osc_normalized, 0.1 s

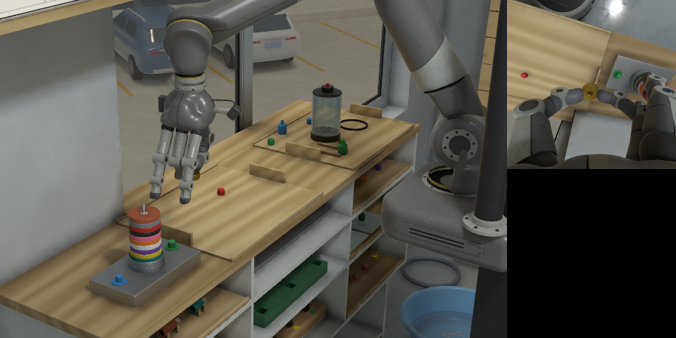R 468 378 155, 0 0 -100, -24 97 0, 21, tips 0 -25 158, 30 95 176, 0 19 160, -30 99 175. Base. Camera -487 1555 812, 52 -76 -39, -82 -57 1

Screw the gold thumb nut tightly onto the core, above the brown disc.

[-0.004, 0.046, 0.007, -0.002, 0.001, 0.089, 0.92, 0.000, 0.000, 0.000, 0.000, 0.000, 0.000, 0.000, 0.000, 0.000, 0.000, 0.000, 0.000, 0.000, 0.000, 0.000]
